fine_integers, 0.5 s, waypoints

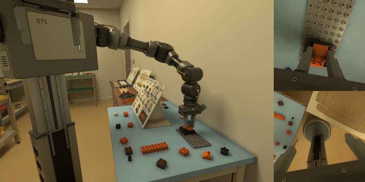R 365 -132 487, 0 0 -100, 0 -100 0, 110. L 532 445 53, 1 0 -100, -65 -76 -1, 31. Camera 768 -316 439, -60 77 -23, 79 61 -3
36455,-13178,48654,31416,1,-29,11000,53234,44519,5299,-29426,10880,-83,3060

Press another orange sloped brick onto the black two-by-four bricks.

36327,-13214,48667,31419,1,-13,11000,53067,44541,4659,-29424,10879,-149,1960
